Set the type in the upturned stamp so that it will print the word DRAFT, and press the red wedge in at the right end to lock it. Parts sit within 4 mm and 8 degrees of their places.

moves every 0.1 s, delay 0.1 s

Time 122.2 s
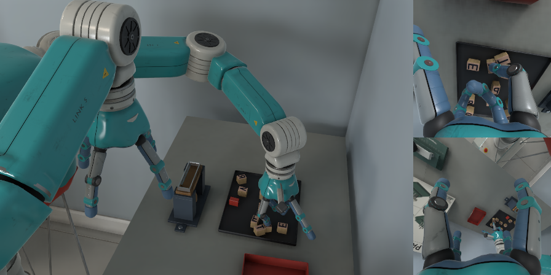C536 R470596363500600500544500590126t500427623i572500623m500572623r428500623e442573305 L539668413503600496423500436036t500525623i599500606m500475623r517500587e498598474

L501500504
L502500506e499496503
L502500507t500501501
L502500507
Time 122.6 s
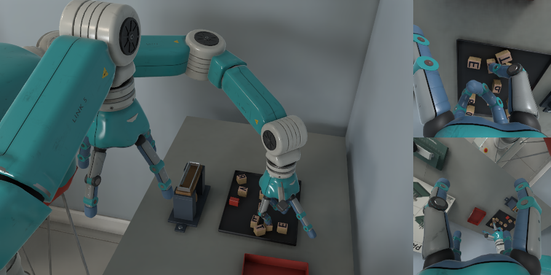C536 R470596363500600500544500590126t500427623i572500623m500572623r428500623e442573305 L540668414503600496423500436036t500525623i599500606m500475623r517500587e497598474

L502500507
L502501507
L501501507
L501500507
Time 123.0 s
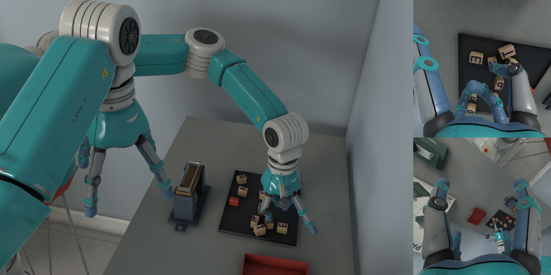C536 R470596363500600500544500590126t500427623i572500623m500572623r428500623e442573305 L541668417503600496423499436036t500525624i599500606m500475623r517500587e497597475

L501497506t500499500
L500494503500500499500t500499499
L497490498499503499500
L493488494499506499500
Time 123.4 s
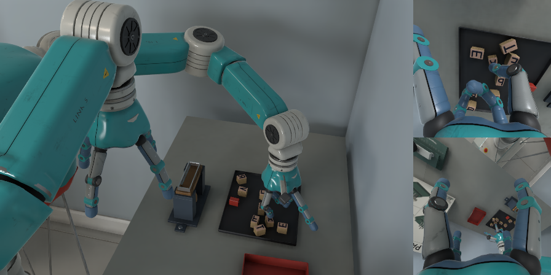C536 R470596363500600500544500590126t500427623i572500623m500572623r428500623e442573305 L541667418504600495423500436036t500524623i599500606m500475623r517500587e497596477

L487489489499512499500
L481491483498517499500
L480495482498517499500
L481497484498514499500
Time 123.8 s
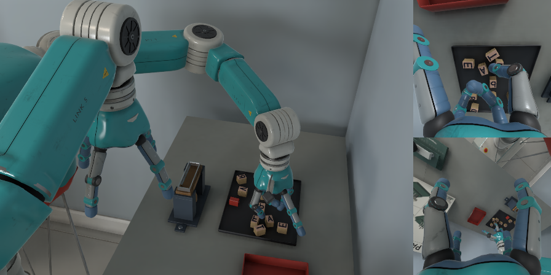C536 R470596363500600500544500590126t500427623i572500623m500572623r428500623e442573305 L535663412504600492412500453036t500524623i599500606m500475623r517500587e496595477

L486499489498510499500
L492500494499506500500
L497499497
L499498499
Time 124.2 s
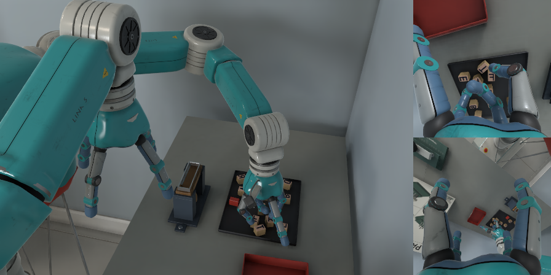C536 R470596363500600500544500590126t500427623i572500623m500572623r428500623e442573305 L530663408503599490406500465036t500524623i599500606m500475623r517500587e497595477

hold
hold
L499503500
L498507499
L498512499
